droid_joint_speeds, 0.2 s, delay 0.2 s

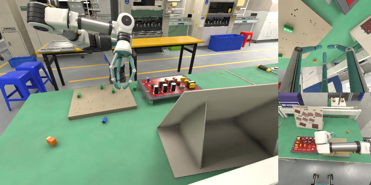R joints 144 31 -105 125 81 -92 86, 683 -90 92, 55 -24 -80, 83 15 53, 23, tips 0 -17 200, 16 9 199, -16 9 199. Torso joints 112. Base. Camera 1229 -176 398, -81 26 -53, 30 95 0

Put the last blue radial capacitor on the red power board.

[-0.24, 0.14, -0.17, 0.07, -0.49, 0.02, 0.60, 0.87, 0.000, 0.000, 0.000, 0.000, 0.000, 0.000, 0.000, 0.000, 0.000, -0.002, 0.000, 0.000, 0.00]
